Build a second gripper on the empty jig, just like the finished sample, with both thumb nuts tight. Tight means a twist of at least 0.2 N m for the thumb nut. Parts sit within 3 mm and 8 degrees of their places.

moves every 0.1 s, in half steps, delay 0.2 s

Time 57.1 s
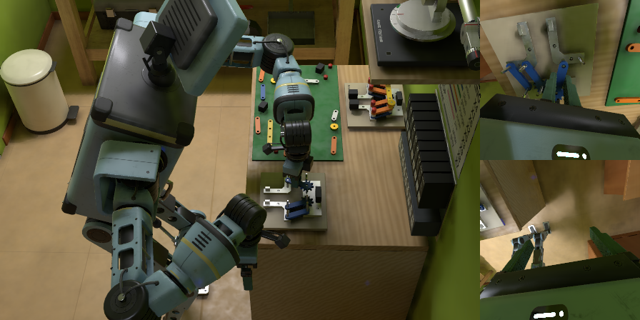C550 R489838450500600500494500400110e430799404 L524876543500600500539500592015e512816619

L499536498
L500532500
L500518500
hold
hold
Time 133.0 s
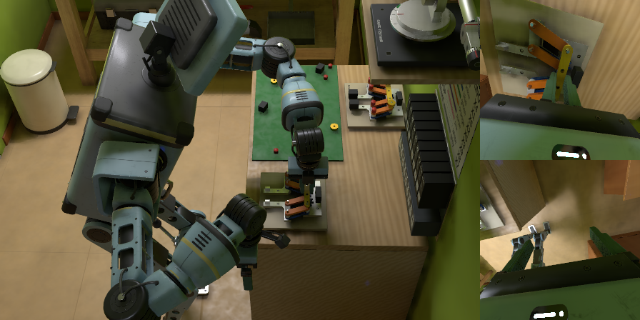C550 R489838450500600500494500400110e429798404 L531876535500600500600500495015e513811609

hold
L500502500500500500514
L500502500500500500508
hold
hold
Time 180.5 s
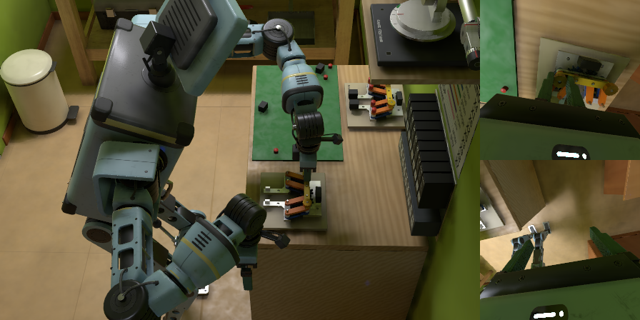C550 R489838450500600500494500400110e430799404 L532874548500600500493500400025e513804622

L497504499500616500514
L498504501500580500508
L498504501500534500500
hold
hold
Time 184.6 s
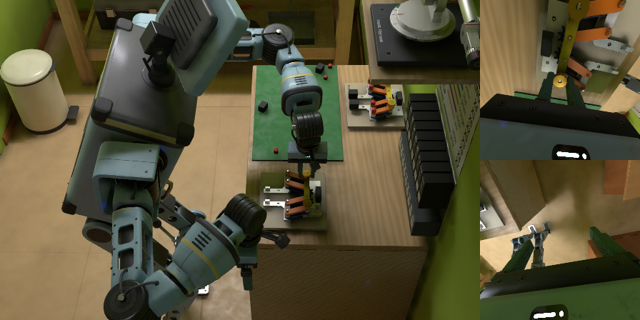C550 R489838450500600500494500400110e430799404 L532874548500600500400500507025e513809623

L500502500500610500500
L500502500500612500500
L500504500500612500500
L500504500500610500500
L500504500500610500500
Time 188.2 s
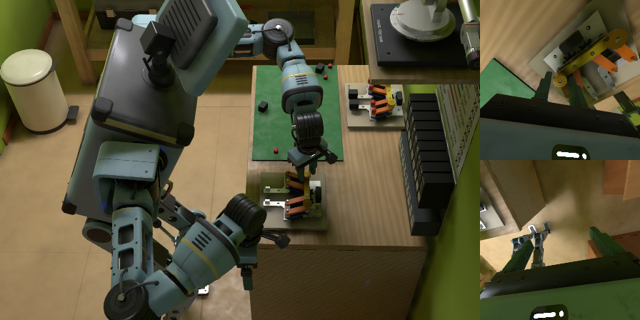C550 R489838450500600500494500400110e430799404 L532875548500600500417500444032e513804622

L500500500500388500500
L500500500500388500500e500498500
L500500500500388500500
L500500500500390500500
L500500500500390500500
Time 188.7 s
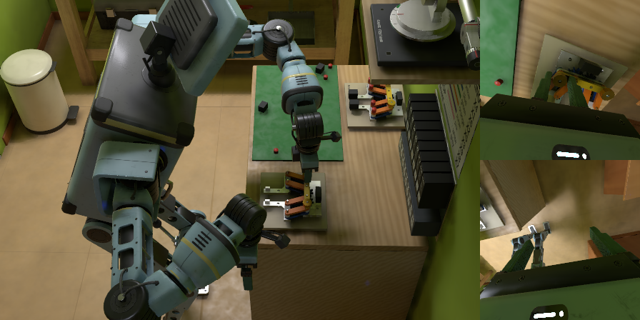C550 R489838450500600500494500400110e430799404 L532875548500600500517500401032e513804621

L500500500500388500500
L500500500500388500500e500498500
L500500500499388498500
L500500500499390498500
L500502500500390500500
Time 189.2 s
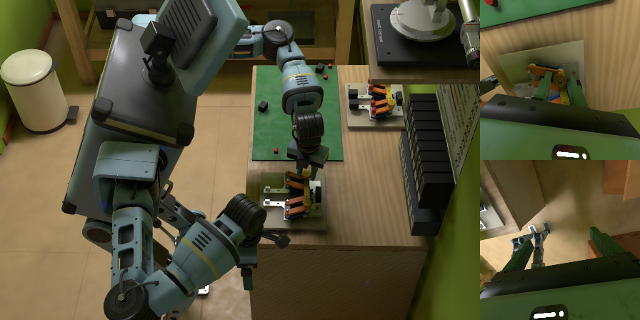C550 R489838450500600500494500400110e430799404 L532874548500600500590501456032e513805622

L500500500500388500500
L499500498500388500500
L500500500500390500500e500500500
L500500500500390500500
L500500500500388500500
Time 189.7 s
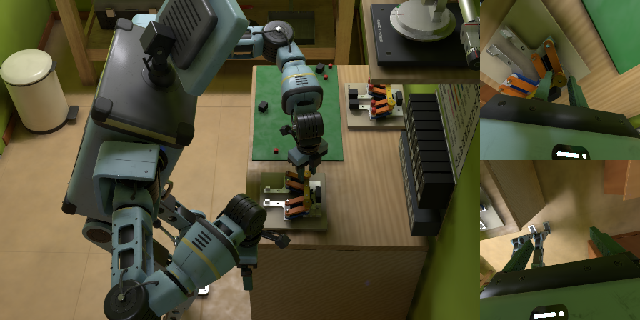C550 R489838450500600500494500400110e430799404 L532874548500600500583500556032e513806622

L500500500500388500500
L500500500500390500500
L500500500500390500500e500500500
L500500500500388500500
L500500500500388500500
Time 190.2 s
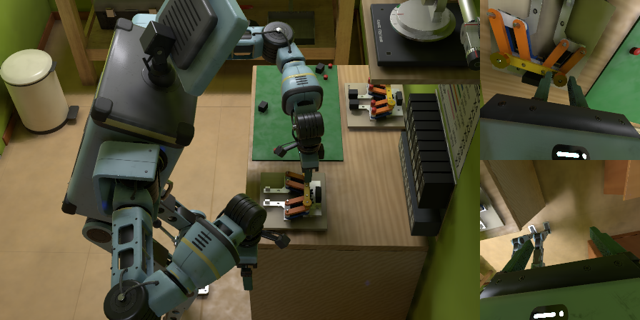C550 R489838450500600500494500400110e430799404 L532874548500600500493500600032e513807622

L498502501500388500500
L500500500500390500500
L500500500500398500468
L500500500500434500500e501498497
hold
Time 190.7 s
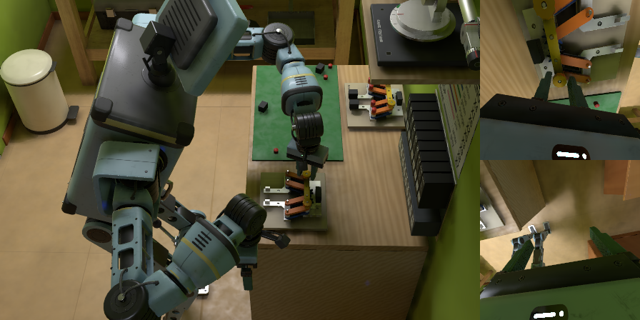C550 R489838450500600500494500400110e430799404 L532875548500600500406500535032e513809622

hold
hold
hold
L500500500500546500500
L500502500500592500500
L500502500500610500500
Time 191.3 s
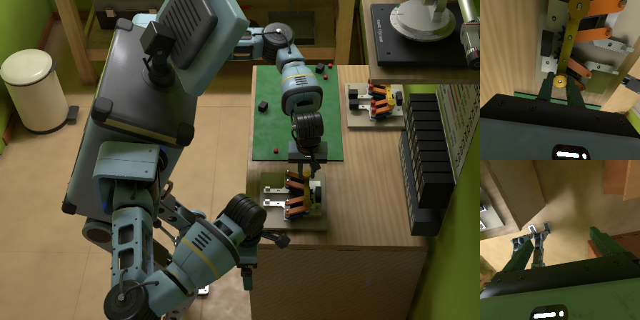C550 R489838450500600500494500400110e430799404 L532875548500600500400500506025e513808622

L500502500500612500500
L500502500500612500500
L500504500500612500500
L500504500500610500500e501490497
L500504500500610500500
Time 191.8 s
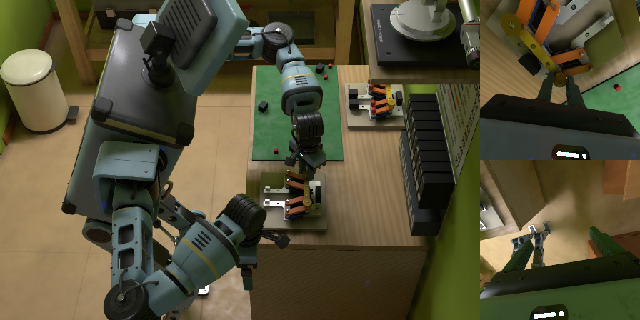C550 R489838450500600500494500400110e430799404 L532875548500600500449500586025e513808622

L500504500500612500500
L500504500500612500500
L500502500500612500500
L500502500500612500500
L500502500500612500500
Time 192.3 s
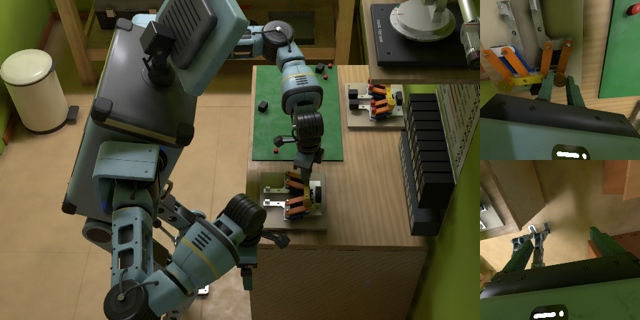C550 R489838450500600500494500400110e430799404 L532875548500600500548500587025e513806622

L499502498500610500500
L499502498500610500500e501492497
L500502500500612500500
L499502498500612500500
L501502497500612500500
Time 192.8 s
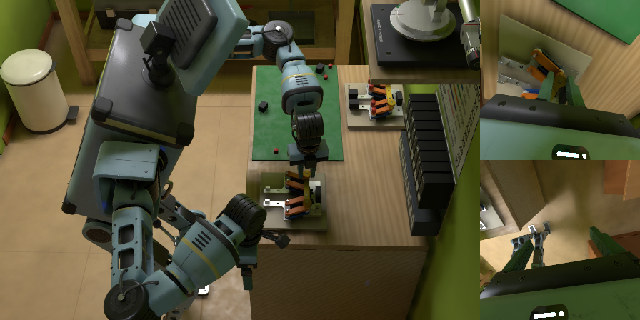C550 R489838451500600500494500400110e430799404 L532875548500600500600500502025e513805622

L499502498500612500500
L499502498500612500500
L499502498500612500500e500494500
L499502498500612500500
L499502498500610500500
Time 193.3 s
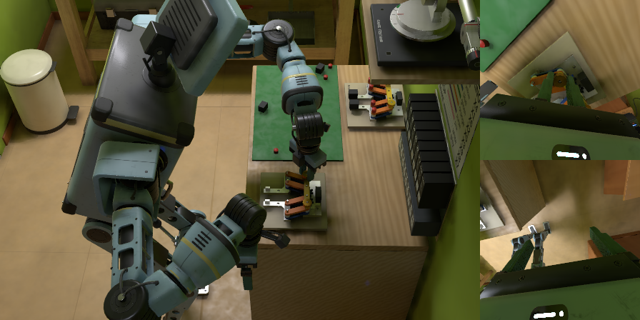C550 R489838450500600500494500400110e430799404 L532875548500600500551500414025e513805622

L499502498500610500500
L499502498500612500500
L500502500500612500500
L500502500500612500500e500494500
L500502500500604500514
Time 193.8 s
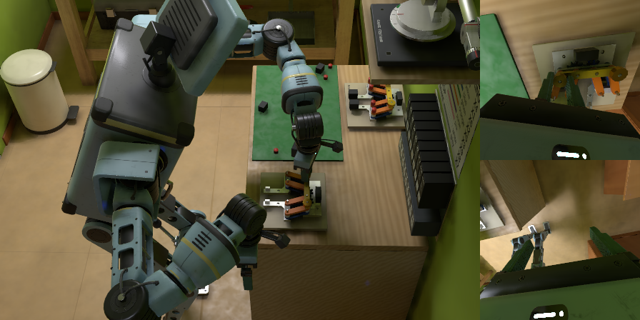C550 R489838450500600500494500400110e430799404 L532875548500600500452500413025e513804621

L500502500500564500507
L500502500500522500500
L500498500500504500500
hold
hold
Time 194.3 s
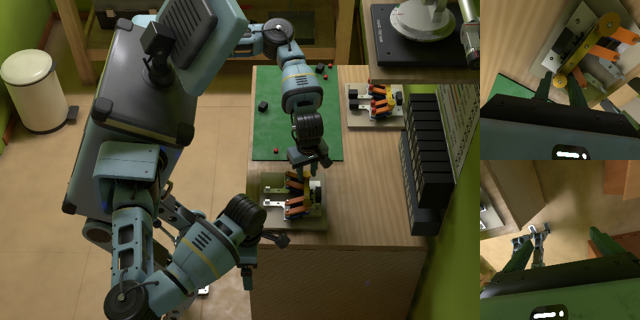C550 R489838450500600500494500400110e430799404 L532875548500600500406500465032e513803621

hold
L500500500500452500500
L500500500500406500500
L500500500500390500500
L500500500500390500500
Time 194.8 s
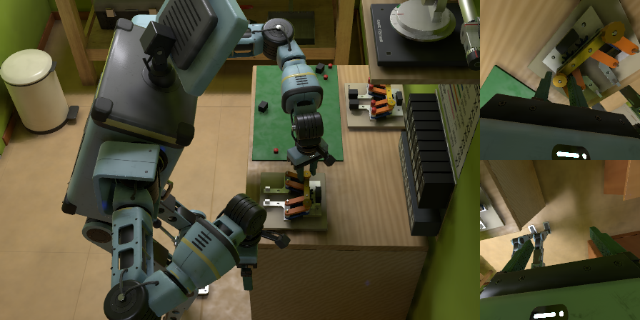C550 R489838450500600500494500400110e430799404 L531875548500600500417500444032e513803621

L500500500500390500500e500496500
L500500500500388500500
L502498499500388500500
L500500500500388500500
L500500500500390500500
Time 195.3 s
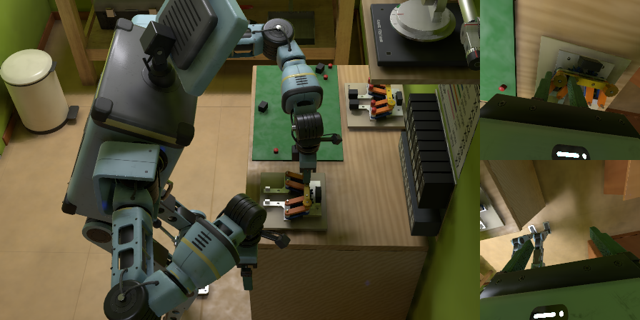C550 R489838450500600500494500400110e430799404 L531875548500600500507500400032e513804621

L500502500500390500500
L500500500500388500500e500498500
L500500500500388500500
L500500500500390500500
L500502500500390500500
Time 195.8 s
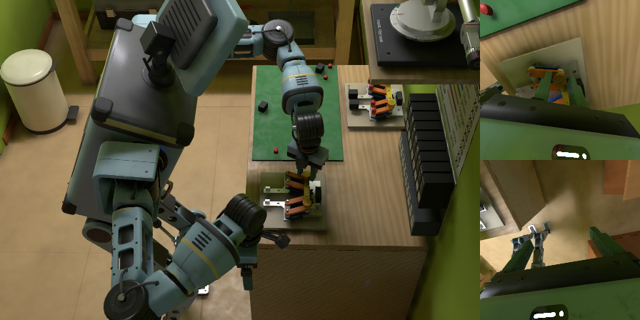C550 R489838450500600500494500400110e430799404 L532875548500600500590500456032e513805621

L500500500500388500500
L500500500500388500500
L500500500500388500500e500498500
L500500500500390500500
L500498500500390500500
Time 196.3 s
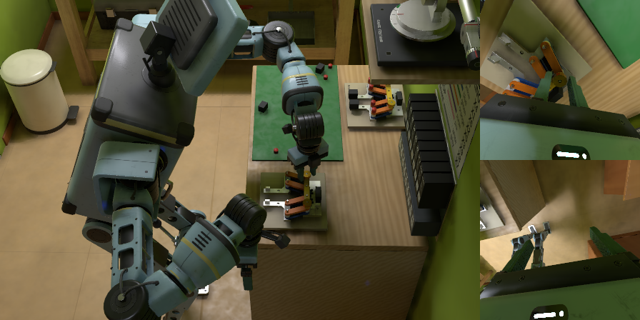C550 R489838450500600500494500400110e430799404 L532875548499600500583501556032e513806622

L498500501500388500500
L500500500502388499500
L500500500502390499500
L500500500500390500500e500500500
L500500500500388500500
